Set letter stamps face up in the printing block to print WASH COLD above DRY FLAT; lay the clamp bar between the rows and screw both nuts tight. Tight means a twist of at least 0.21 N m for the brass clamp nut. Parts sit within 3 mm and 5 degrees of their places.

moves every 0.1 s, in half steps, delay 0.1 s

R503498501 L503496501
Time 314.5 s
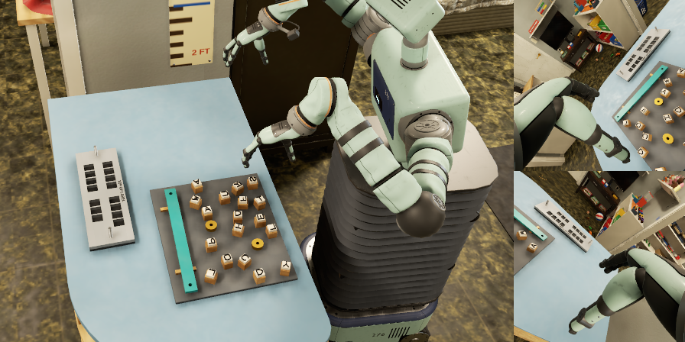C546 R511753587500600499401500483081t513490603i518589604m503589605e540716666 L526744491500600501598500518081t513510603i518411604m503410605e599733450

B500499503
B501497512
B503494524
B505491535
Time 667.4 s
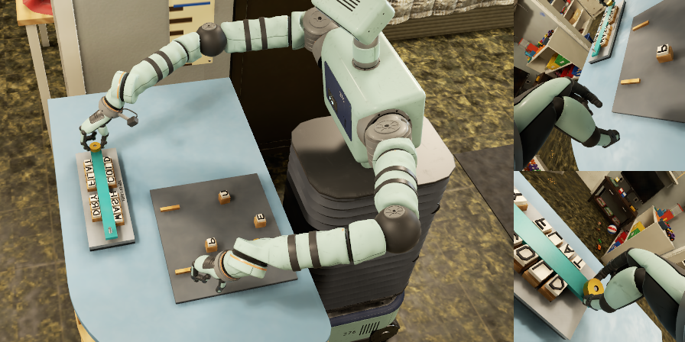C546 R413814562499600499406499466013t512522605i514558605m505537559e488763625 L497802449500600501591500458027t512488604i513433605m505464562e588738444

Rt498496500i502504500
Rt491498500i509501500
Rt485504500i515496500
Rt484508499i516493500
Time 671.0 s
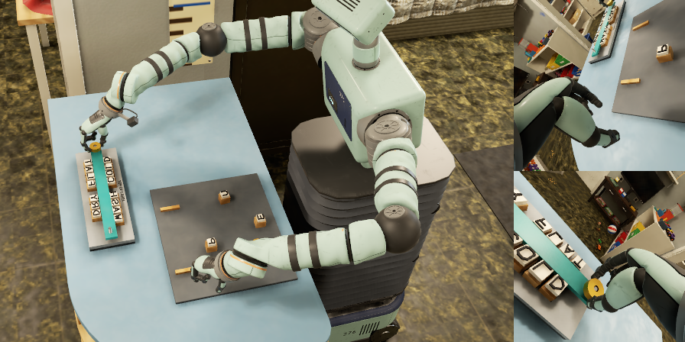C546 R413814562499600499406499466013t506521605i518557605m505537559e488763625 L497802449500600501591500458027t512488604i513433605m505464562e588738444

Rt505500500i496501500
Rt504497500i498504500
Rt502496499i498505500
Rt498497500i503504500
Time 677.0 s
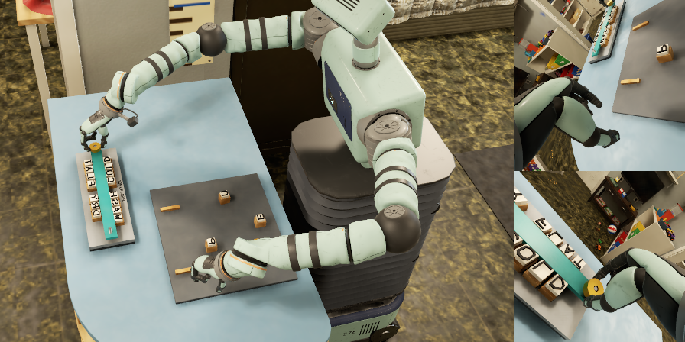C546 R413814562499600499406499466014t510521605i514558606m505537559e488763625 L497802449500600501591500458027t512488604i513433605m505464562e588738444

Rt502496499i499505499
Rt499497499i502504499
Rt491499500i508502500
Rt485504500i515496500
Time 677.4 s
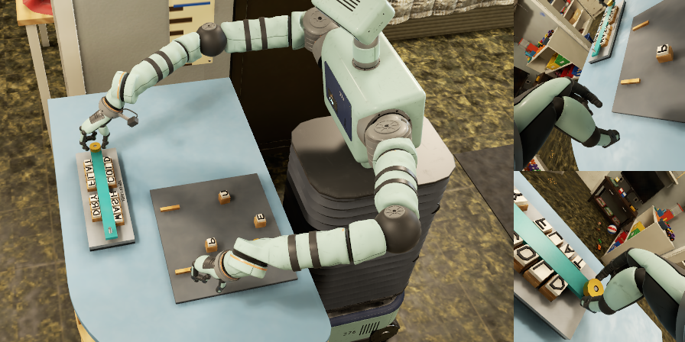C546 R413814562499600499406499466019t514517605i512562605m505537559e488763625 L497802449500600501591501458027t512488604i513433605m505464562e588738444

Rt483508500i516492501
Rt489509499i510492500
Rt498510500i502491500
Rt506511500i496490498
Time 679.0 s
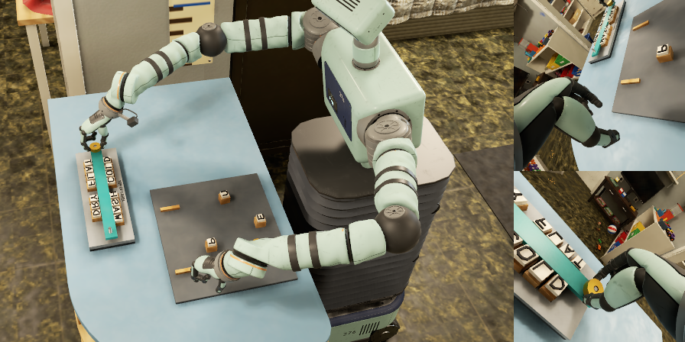C546 R413814562499600499406499466012t513523605i514558605m505537559e488763625 L497802449500600501591500458027t512488604i513433605m505464562e588738444

Rt499494500i500505500
Rt493496500i505503500
Rt487501500i513499500
Rt483506500i516494500
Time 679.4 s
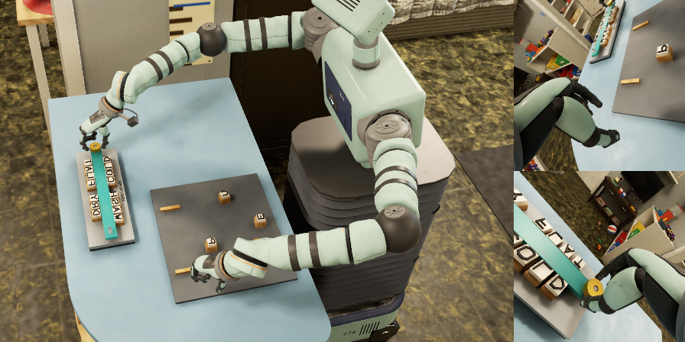C546 R413814562499600499406499466019t513517605i513563605m505537559e488763625 L497802449500600501591501458027t512488604i513433605m505464562e588738444

Rt486509499i512492500
Rt494509499i505491499
Rt503511500i498490499
R503498503t508511500i494489498
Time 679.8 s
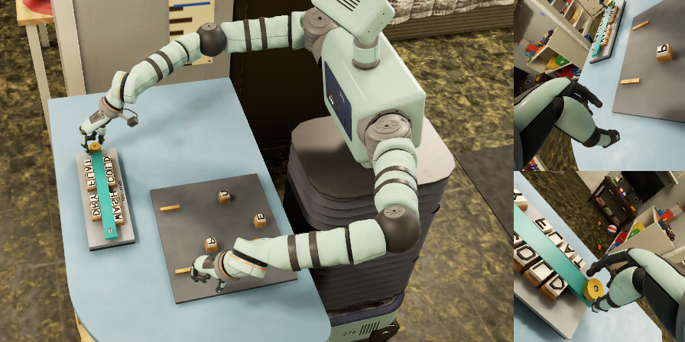C546 R413814562499600499406499466011t496523605i529557606m505537559e488763625 L497802449500600501591500458027t512488604i513433605m505464562e588738444

Rt510507501i495493499
Rt509506500i495495498
Rt510506500i495495498
Rt510506499i494495498
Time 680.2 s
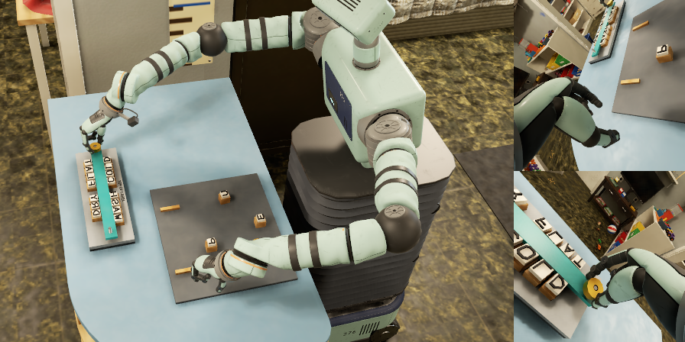C546 R413814562499600499406499466005t499526605i526552605m505537559e488763625 L497802449500600501591501458027t512488604i513433605m505464562e588738444

Rt511506499i493496498
Rt512506498i492495498
Rt513507498i493494498
Rt512508498i494493498
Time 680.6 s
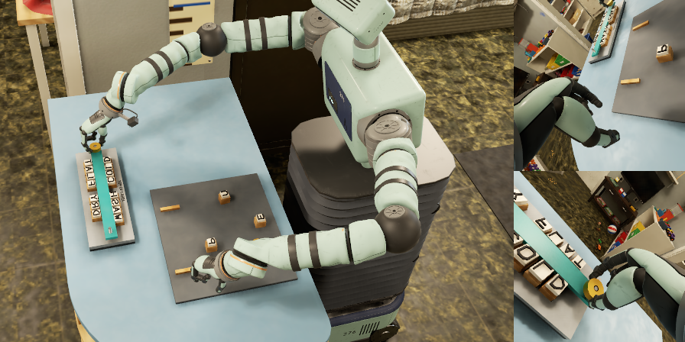C546 R413814562499600499406499466010t503523605i521556606m505537559e488763625 L497802449500600501591500458027t512488604i513433605m505464562e588738444

Rt510509498i495492498
Rt506499500i496502500
Rt503496500i497504500
Rt502495500i499505500
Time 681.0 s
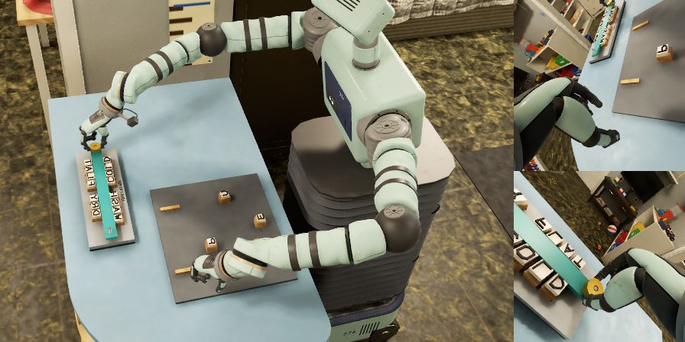C546 R413814562499600499406499466013t512521605i513558606m505537559e488763625 L497802449500600501591500458027t512488604i513433605m505464562e588738444

Rt497497499i503504499
Rt490500500i510500500
Rt484505500i516495500
Rt484508499i515492500
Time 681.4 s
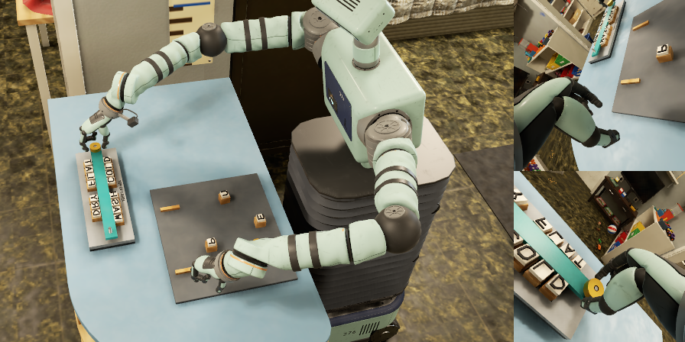C546 R413814562499600499406499466020t511517605i515563605m505537559e488763625 L497802449500600501591501458027t512488604i513433605m505464562e588738444

Rt491509499i508492500
Rt500510500i500491499
Rt507511500i495490498
Rt508510500i494490498
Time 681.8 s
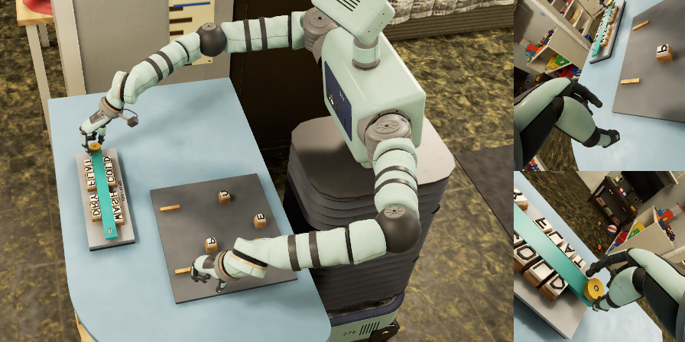C546 R413814562499600499406499466008t496525604i529554606m505537559e488763625 L497802449500600501591501458027t512488604i513433605m505464562e588738444

Rt509507500i496494498
Rt509506500i495495498
Rt510505500i494496498
Rt510505499i493496498
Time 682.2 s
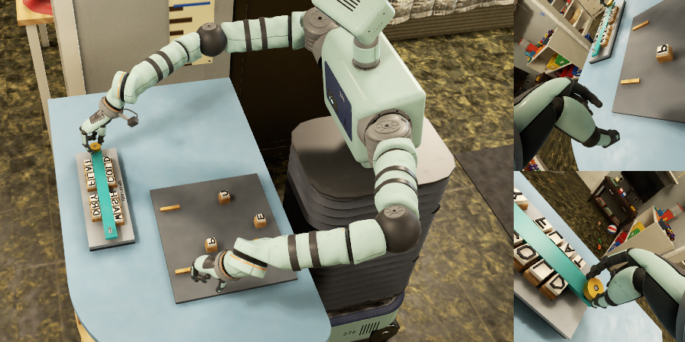C546 R413814562499600499406499466005t500526605i526552605m505537559e488763625 L497802449500600501591500458027t512488604i513433605m505464562e588738444

Rt511505498i492496498
Rt512506498i493495498
Rt512507498i493494498
Rt510509498i494492498
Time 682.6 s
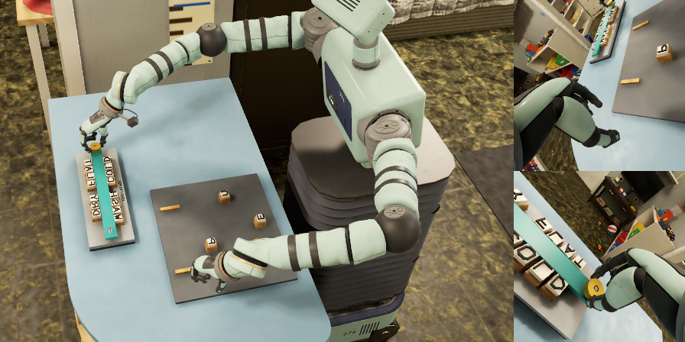C546 R413814562499600499406499466012t507522605i518557605m505537559e488763625 L497802449500600501591500458027t512488604i513433605m505464562e588738444

hold
Rt503497500i497503500
Rt502495500i499505500
Rt499495500i501505500
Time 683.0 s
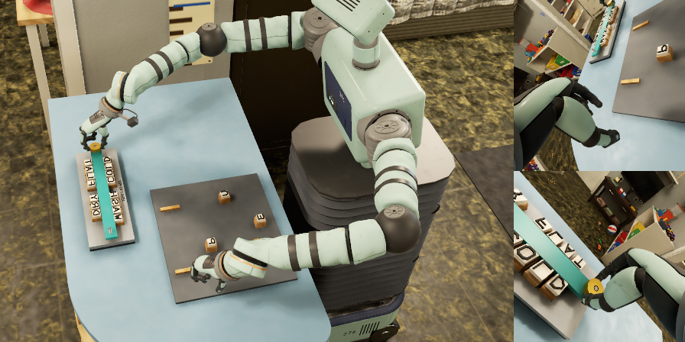C546 R413814562499600499406499466015t514521605i512559606m505537559e488763625 L497802449500600501591501458027t512488604i513433605m505464562e588738444

Rt492497500i507502500
Rt486502500i514498500
Rt483507499i517493500
Rt487509499i511492500
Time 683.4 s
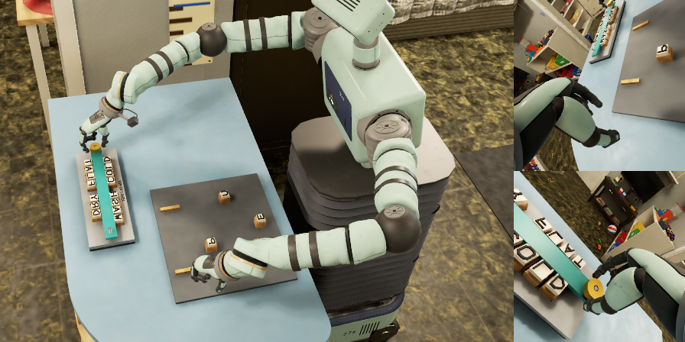C546 R413814562499600499406499466020t507517605i518562606m505537559e488763625 L497802449500600501591500458027t512488604i513433605m505464562e588738444

Rt496510499i504491499
Rt504511500i496490498
Rt509511500i494489498
Rt510507501i495493499
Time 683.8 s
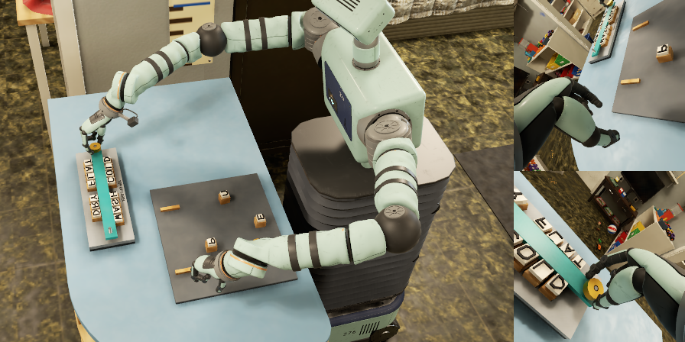C546 R413814562499600499406499466005t497526605i527551605m505537559e488763625 L497802449500600501591501458027t512488604i513433605m505464562e588738444

Rt509506500i495495498
Rt509505500i494495498
Rt510506499i493496498
Rt512506499i493496498
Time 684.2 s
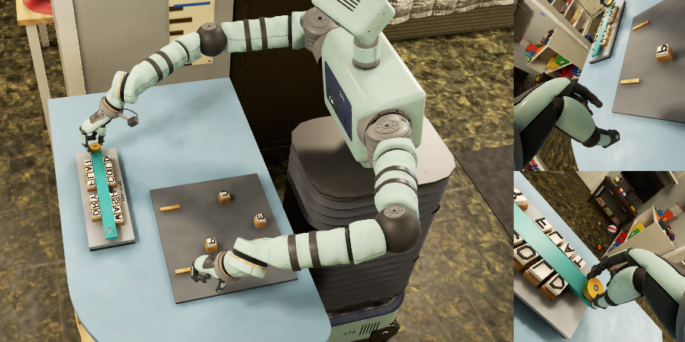C546 R413814562499600499406499466007t500525605i525553605m505537559e488763625 L497802449500600501591500458027t512488604i513433605m505464562e588738444

Rt513507498i493495498
Rt512508498i493494498
Rt512509497i494493497
hold
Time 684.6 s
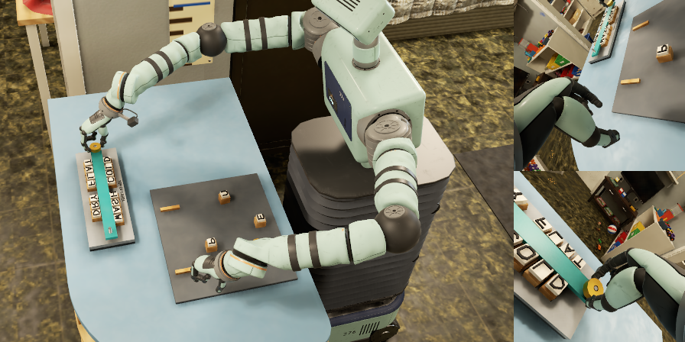C546 R413814562499600499406499466013t508521605i517557606m505537559e488763625 L497802449500600501591500458027t512488604i513433605m505464562e588738444

Rt505499500i497502500
Rt503496500i498504500
Rt501496500i499505500
Rt496497500i504503500
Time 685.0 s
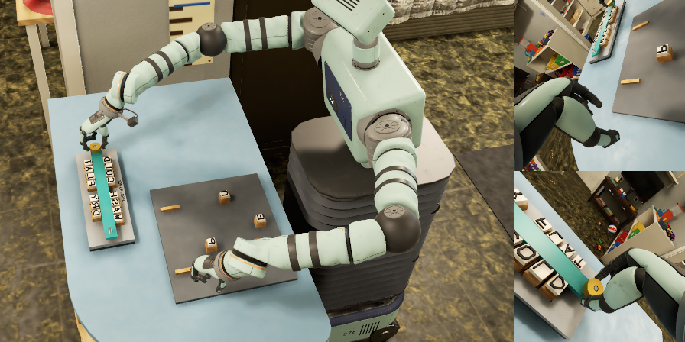C546 R413814562499600499406499466017t514519605i512561605m505537559e488763625 L497802449500600501591501458027t512488604i513433605m505464562e588738444

Rt488501500i511500500
Rt483505500i516494500
Rt484508499i513492500
Rt493509499i507491500
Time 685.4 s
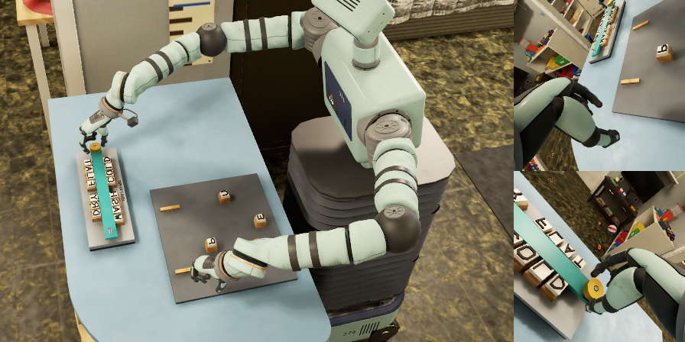C546 R413814562499600499406499466017t501519606i525560605m505537559e488763625 L497802449500600501591500458027t512488604i513433605m505464562e588738444

Rt502511499i499491499
Rt508512500i495489498
Rt509508500i494492498
hold
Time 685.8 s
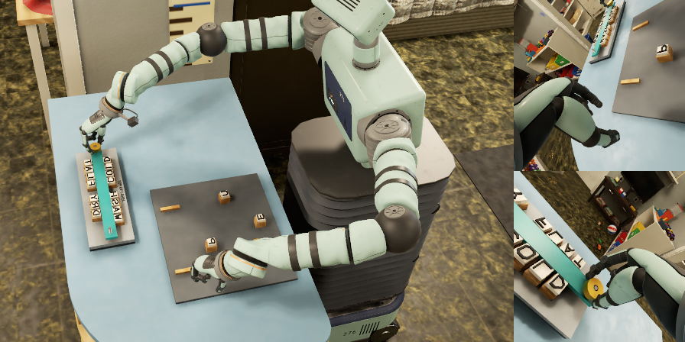C546 R413814562499600499406499466005t498527605i527551605m505537559e488763625 L497802449500600501591501458027t512488604i513433605m505464562e588738444

Rt509506500i495495498
Rt510506499i494496498
Rt511506499i493496498
Rt512506498i492496498
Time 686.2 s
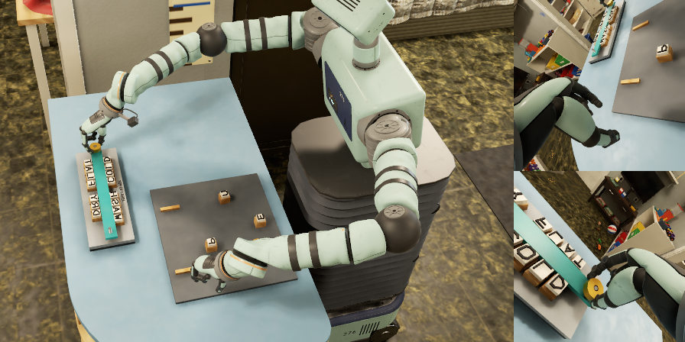C546 R413814562499600499406499466008t500525605i524553605m505537559e488763625 L497802449500600501591500458027t512488604i513433605m505464562e588738444

Rt513507498i493495498
Rt512508498i493493498
Rt510509498i495492498
Rt506500500i496501500
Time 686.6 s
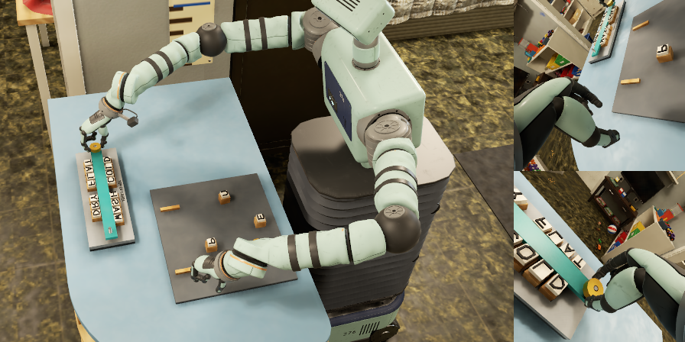C546 R413814562499600499406499466013t510521605i515558606m505537559e488763625 L497802449500600501591500458027t512488604i513433605m505464562e588738444

Rt503497500i497503500
Rt502495500i498505500
Rt499496500i502504500
Rt492499500i509501500
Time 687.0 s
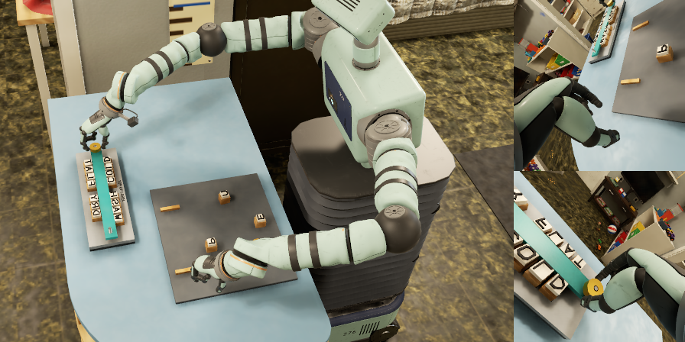C546 R413814562499600499406499466017t513519605i512561606m505537559e488763625 L497802449500600501591501458027t512488604i513433605m505464562e588738444

Rt485504500i515496500
Rt483508499i516493500
Rt489509499i510492500
Rt498510499i502491499
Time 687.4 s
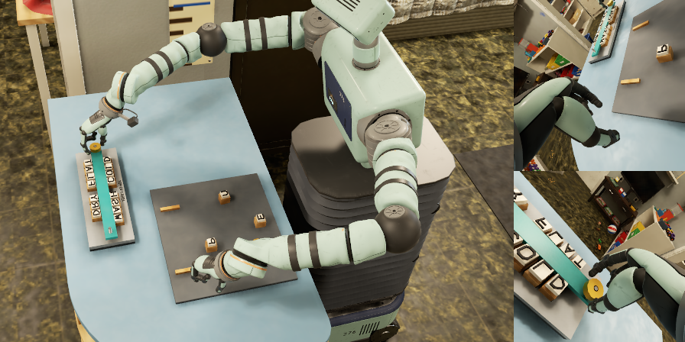C546 R413814562499600499406499466014t498521605i528558606m505537559e488763625 L497802449500600501591500458027t512488604i513433605m505464562e588738444

Rt505511500i495489498
Rt508511500i493489497
Rt509507500i495494498
Rt509506500i495495498
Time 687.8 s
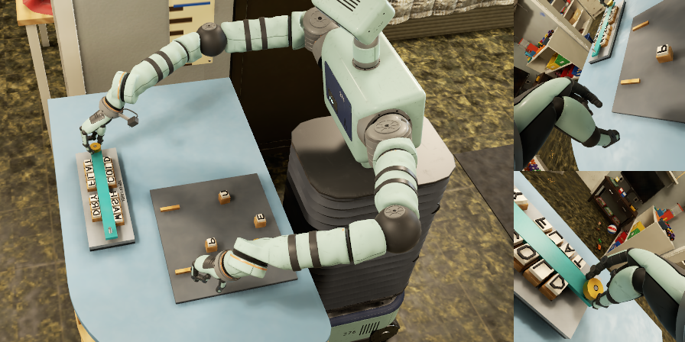C546 R413814562499600499406499466004t498527605i527551605m505537559e488763625 L497802449500600501591501458027t512488604i513433605m505464562e588738444

Rt510505500i494496498
Rt511505499i494496498
Rt511506498i493496498
Rt512507498i493495498
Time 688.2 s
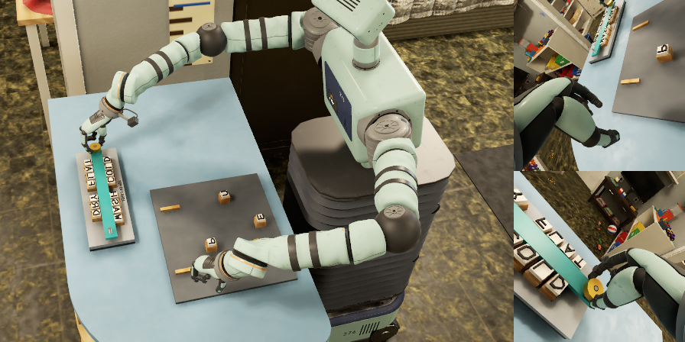C546 R413814562499600499406499466009t502524605i523554605m505537559e488763625 L497802449500600501591500458027t512488604i513433605m505464562e588738444

Rt512508498i493494498
Rt511509498i494493498
hold
Rt504498500i497502500
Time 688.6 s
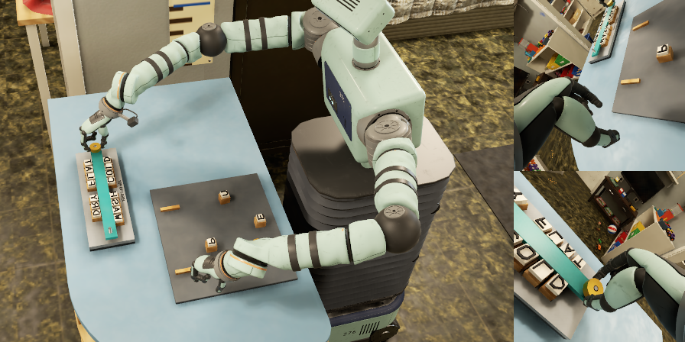C546 R413814562499600499406499466013t511521605i514558605m505537559e488763625 L497802449500600501591500458027t512488604i513433605m505464562e588738444

Rt502495500i498505500
Rt500495500i500505500
Rt494497500i505503500
Rt487502500i513498500
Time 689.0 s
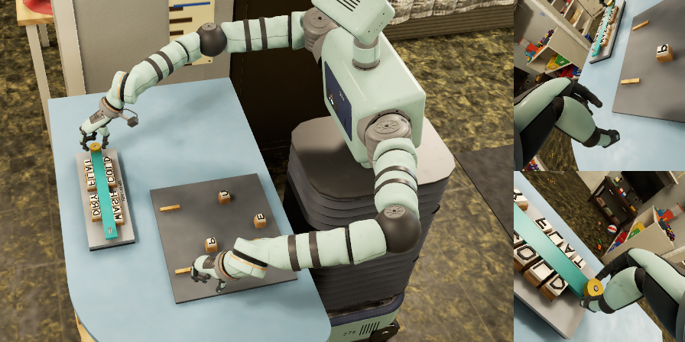C546 R413814562499600499406499466020t514517605i512563605m505537559e488763625 L497802449500600501591501458027t512488604i513433605m505464562e588738444

Rt483507499i516494500
Rt486509499i512492500
Rt494509499i505491499
Rt503510500i498490499
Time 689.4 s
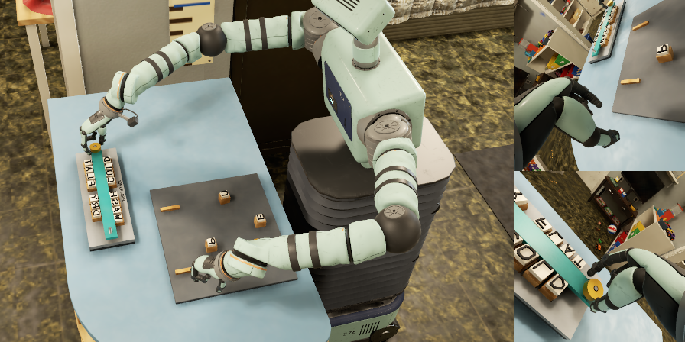C546 R413814562499600499406499466011t496523605i529557606m505537559e488763625 L497802449500600501591500458027t512488604i513433605m505464562e588738444

Rt508511500i494489498
Rt510507500i495493498
R503498501i495495498
Rt510506500i495495498
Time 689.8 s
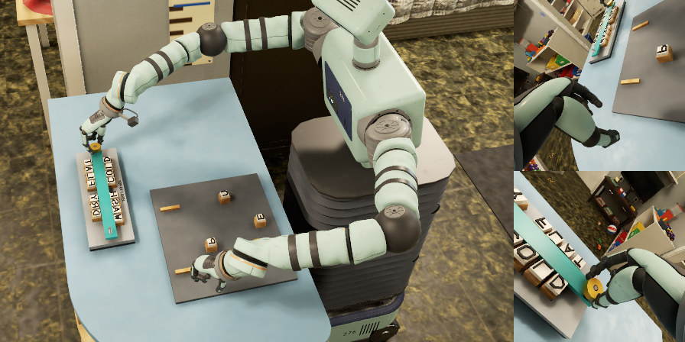C546 R413814562499600499406499466005t498526605i527551605m505537559e488763625 L497802449500600501591501458027t512488604i513433605m505464562e588738444

Rt510505499i494496498
Rt510505499i493496498
Rt511505498i493496498
Rt512506498i493495498
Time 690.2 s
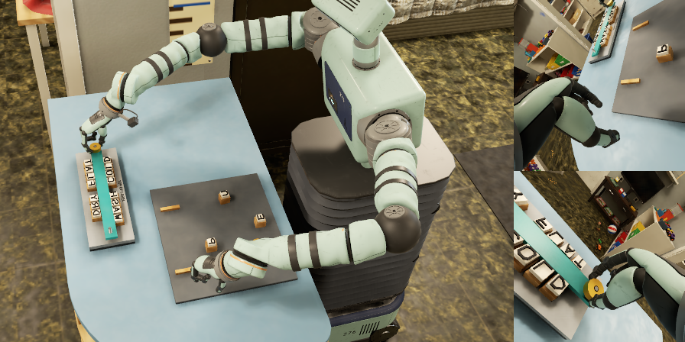C546 R413814562499600499406499466008t504525605i521555605m505537559e488763625 L497802449500600501591500458027t512488604i513433605m505464562e588738444

Rt511507498i494493498
Rt509508498i495492498
Rt504498500i496502500
Rt502495500i497504500
